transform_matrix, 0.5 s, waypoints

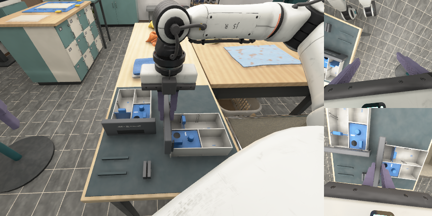R 375 -216 133, 0 0 -100, -53 -85 0, 19. L 471 191 229, 0 0 -100, 0 100 0, 128. Base. Head -33 46. Camera 138 -44 469, 58 -38 -72, -55 -84 0
right matrix: 0.847 -0.531 -0.001 0.375 -0.531 -0.847 0.003 -0.216 -0.002 -0.002 -1.000 0.133; gripper: 0.019
left matrix: -1.000 -0.002 0.000 0.471 -0.002 1.000 -0.001 0.191 0.000 -0.001 -1.000 0.229; gripper: 0.128
base: 0.000 0.000 0.000
head: -0.578 0.803

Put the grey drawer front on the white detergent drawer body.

right matrix: 0.853 -0.522 -0.001 0.375 -0.522 -0.853 0.003 -0.217 -0.002 -0.002 -1.000 0.129; gripper: 0.000
